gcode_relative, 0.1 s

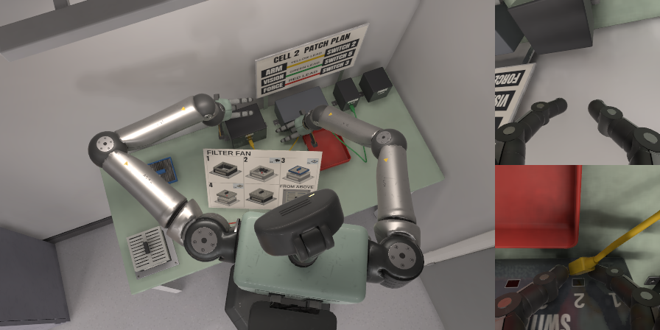R 653 12 46, 28 19 -94, -54 84 0, 19, tips 0 -19 144, 23 91 138, 0 18 146, -23 93 137. L 573 304 304, 53 2 -85, -15 99 -7, 21, tips 0 20 145, 23 -103 129, 0 -18 147, -23 -102 129. Base. Camera -82 80 1620, 32 8 -94, 14 -99 -3

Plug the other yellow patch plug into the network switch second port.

T1 G91 G1 X-0.6 Y0.0 Z-0.4 A-0.3 B0.4 C1.0 S4.0
T1 M100 (thumb) 0.0 4.3 -1.5
T1 M100 (index) 0.0 -5.0 3.4
T1 M100 (middle) 0.0 -6.1 -2.2
T1 M100 (ring) 0.0 -2.2 1.6
T2 G91 G1 X0.0 Y0.0 Z0.0 A0.0 B0.0 C0.0 S20.8
